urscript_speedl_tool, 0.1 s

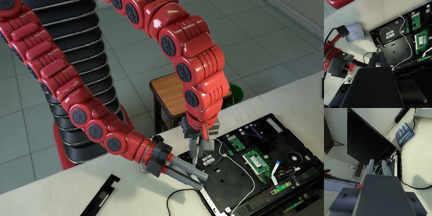R 91 651 327, 88 16 -44, -31 91 -29, 24. L 85 639 401, 0 100 -1, 99 0 16, 10. Camera 763, -1 75 66, 100 1 0

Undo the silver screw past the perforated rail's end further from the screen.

speedl(in_tool([-0.001, 0.004, 0.005, 0.00, 0.00, 0.00]), a=5) # right
rq_move(179) # right
speedl(in_tool([-0.002, 0.012, 0.001, 0.02, 0.00, 1.66]), a=5) # left
rq_move(255) # left
